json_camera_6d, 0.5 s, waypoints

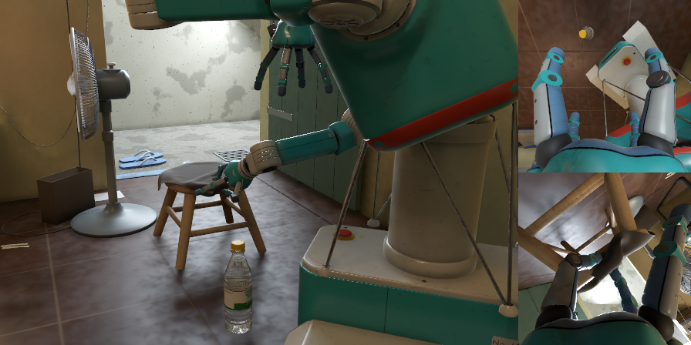R -107 38 1394, -58 37 73, -41 -90 13, 20, tips 0 -15 123, 94 0 110, 0 19 123, -94 0 110. L 67 -172 966, 0 96 28, 33 -27 90, 126, tips 0 73 123, 73 0 123, 0 -73 123, -73 0 123. Camera 670, 1 -96 -28
{"right": {"position": [-0.107, 0.038, 1.394], "rotation": [-0.706, 0.219, -0.674, -0.408, -0.903, 0.133], "gripper": 0.020, "thumb": [0.000, -0.015, 0.123], "index": [0.094, 0.000, 0.110], "middle": [0.000, 0.019, 0.123], "ring": [-0.094, 0.000, 0.110]}, "left": {"position": [0.067, -0.172, 0.966], "rotation": [-0.943, -0.096, 0.318, 0.332, -0.266, 0.905], "gripper": 0.126, "thumb": [0.000, 0.073, 0.123], "index": [0.073, 0.000, 0.123], "middle": [0.000, -0.073, 0.123], "ring": [-0.073, 0.000, 0.123]}}

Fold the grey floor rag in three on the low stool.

{"right": {"position": [-0.103, 0.029, 1.386], "rotation": [-0.706, 0.220, -0.674, -0.416, -0.898, 0.142], "gripper": 0.003, "thumb": [0.000, -0.005, 0.123], "index": [0.097, 0.000, 0.108], "middle": [0.000, 0.010, 0.123], "ring": [-0.097, 0.000, 0.108]}, "left": {"position": [0.067, -0.172, 0.966], "rotation": [-0.943, -0.096, 0.318, 0.332, -0.266, 0.905], "gripper": 0.126, "thumb": [0.000, 0.073, 0.123], "index": [0.073, 0.000, 0.123], "middle": [0.000, -0.073, 0.123], "ring": [-0.073, 0.000, 0.123]}}
